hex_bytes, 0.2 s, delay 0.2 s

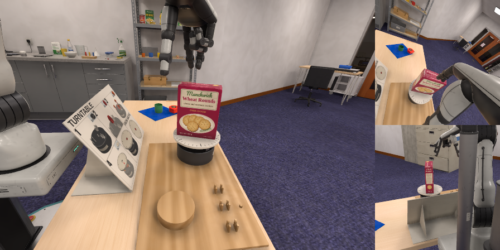R -12 65 506, 1 100 1, 49 -1 87, 136, tips 21 -16 175, 34 145 178, 9 149 178, -14 57 94, -30 55 84. Base. Camera 1208, 2 45 89, 100 -5 0

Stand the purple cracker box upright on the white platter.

7FB7987F27F781A839000800800800800800800800800800800800800800800800800800800
